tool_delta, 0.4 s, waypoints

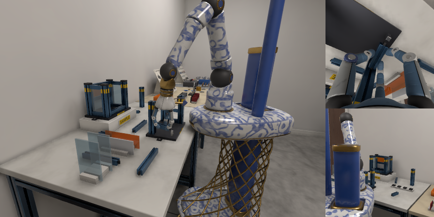R 6 293 728, -8 99 8, -36 5 -93, 29, tips 0 -21 147, 21 10 147, -19 13 148. Base. Camera 355, 0 28 96, 100 -1 0

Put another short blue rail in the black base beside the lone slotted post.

R502501520500500496485t500513495i499496499m502491496 B500500500
